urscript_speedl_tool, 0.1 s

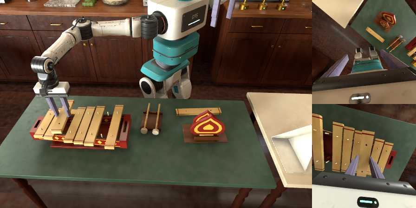R -425 696 691, 0 100 0, -100 0 -2, 41. L 312 390 1017, 0 100 0, -70 0 -72, 128. Base. Camera 871, 0 68 74, 100 0 0

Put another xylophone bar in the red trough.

speedl(in_tool([-0.016, 0.016, 0.068, 0.05, 0.07, 0.18]), a=5) # right
rq_move(192) # right
speedl(in_tool([0.000, 0.000, 0.000, 0.00, 0.00, 0.00]), a=5) # left
rq_move(0) # left
set_base([0.000, 0.000, 0.00])
